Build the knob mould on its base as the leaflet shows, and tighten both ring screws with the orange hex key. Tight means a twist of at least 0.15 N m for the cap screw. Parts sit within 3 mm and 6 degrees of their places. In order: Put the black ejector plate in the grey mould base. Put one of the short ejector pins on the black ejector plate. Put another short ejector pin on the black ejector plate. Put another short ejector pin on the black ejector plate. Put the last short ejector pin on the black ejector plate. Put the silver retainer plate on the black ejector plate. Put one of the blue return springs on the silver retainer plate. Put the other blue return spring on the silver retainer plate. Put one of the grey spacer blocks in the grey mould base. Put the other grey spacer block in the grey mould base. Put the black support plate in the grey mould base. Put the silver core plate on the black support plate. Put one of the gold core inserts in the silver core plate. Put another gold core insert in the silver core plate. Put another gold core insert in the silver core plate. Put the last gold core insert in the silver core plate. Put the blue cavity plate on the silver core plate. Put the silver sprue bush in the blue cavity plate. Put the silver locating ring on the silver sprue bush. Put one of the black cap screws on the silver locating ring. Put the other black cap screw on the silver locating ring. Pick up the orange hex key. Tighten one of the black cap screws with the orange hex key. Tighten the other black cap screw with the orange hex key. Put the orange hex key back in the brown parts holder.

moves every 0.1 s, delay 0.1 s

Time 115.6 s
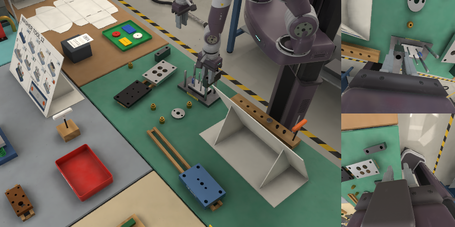C547 R516738619500600500571500570030e547618616 L542745526500600500429501570026e561620524

L501508500
L501512499
L502513499
L502513499
L502512500
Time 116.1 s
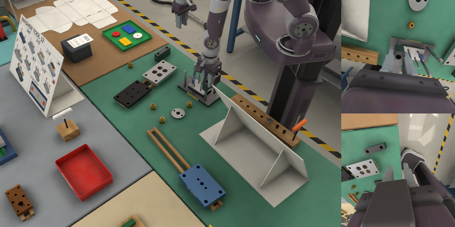C547 R516738619500600500571500570030e547618616 L542752525500600500429500570026e557627524

L501512500
L501513499
L500514499
L500514500
L500513500
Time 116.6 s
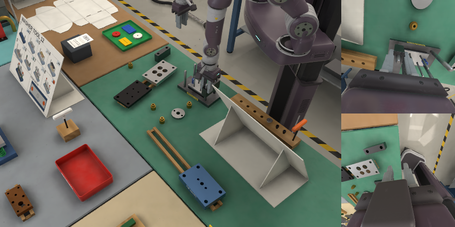C547 R516738619500600500571500570030e547618616 L542761526500600500429500570026e553635524

Re498501500 L500512500e499515501
L500509500e500512501
Re498501500 L500506500e501509501
Re497500500 L501503500e502506500
L501500500e502503501
